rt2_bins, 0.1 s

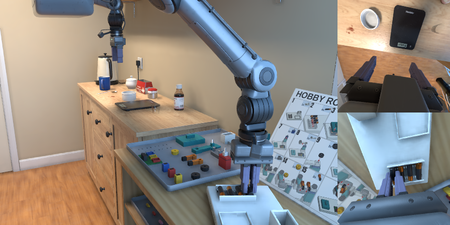R 355 -612 49, 0 0 -100, -92 40 0, 12. L 319 473 283, 0 0 -100, 0 -100 0, 94. Base. Camera -132 -1178 441, 40 88 -26, 91 -42 0

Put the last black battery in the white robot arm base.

0 128 128 127 128 128 128 254 128 128 128 128 128 128 0 128 128 128
